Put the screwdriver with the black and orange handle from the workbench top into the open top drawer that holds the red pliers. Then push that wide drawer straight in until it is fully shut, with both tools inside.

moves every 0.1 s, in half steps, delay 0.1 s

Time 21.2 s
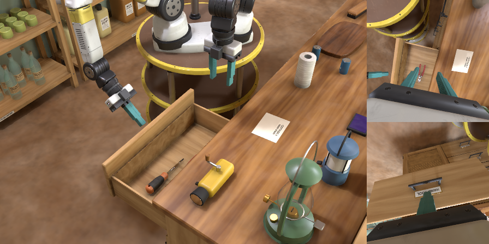C544 R455753512561565454561499579000e412624567 L525697506500600500579500439054e556593581

R525496486e490508503
R518498489
R515498493e492508501
R512498494
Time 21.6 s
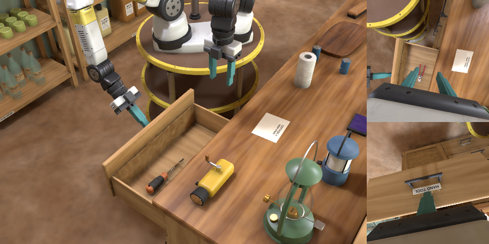C544 R460753509561565454561499579000e411625567 L525697506500600500579500439054e556593581

R508500496e492508501
R511498495
R512498494e493508500
R513498492
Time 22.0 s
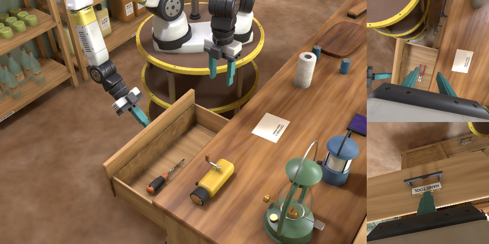C544 R461753507561565454561499579000e410626567 L525697506500600500579500439054e556593581

R513498492e489512502
R516498492
R519498491e484516505
R523498489e475522511
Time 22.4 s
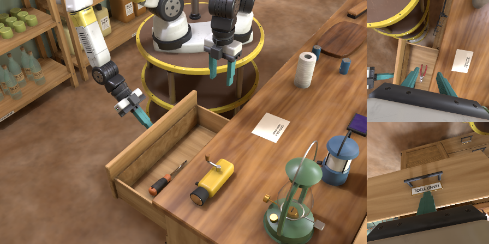C544 R464753505561565454561499579000e408627568 L525697506500600500579500439054e556593581

R524498488e476526510
R526498484e475528507
R526498484e471534509
R526498484e470538510
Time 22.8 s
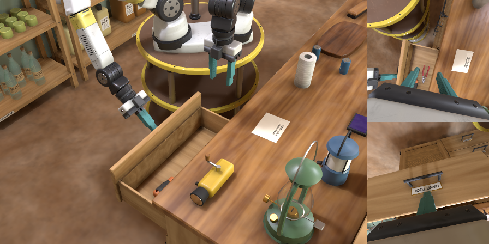C544 R469753502560565454561499579000e403632570 L525697506500600500579500439054e556593581

R525496483e473540507
R525496483e474542506
R526498482e474546506
R527498483e472552504
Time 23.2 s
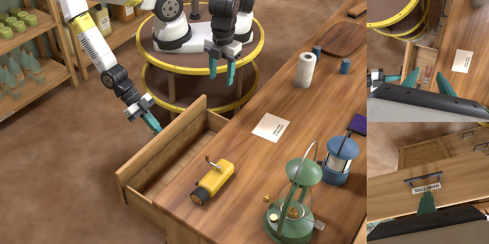C544 R473753498560565454561499579000e397640573 L525697506500600500579500439054e556593581

R526498484e475554504
R523498485
R525498483e484550498
R527498483e493542490
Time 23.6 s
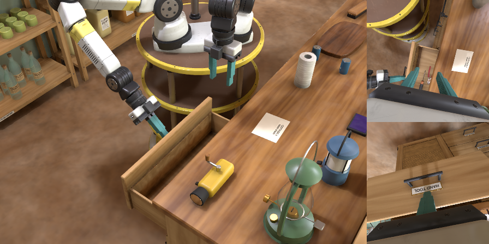C544 R479753494561565454561499579000e391651574 L525697506500600500579500439054e556593581

R527498483
R527498483e505522479
R526498484
R526498484e510512475
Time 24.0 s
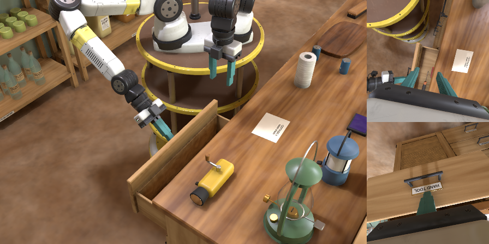C544 R484753490561565454561499579000e390658571 L525697506500600500579500439054e556593581

R528498486
R529498484e517506470
R527498483
R526498484e520500470
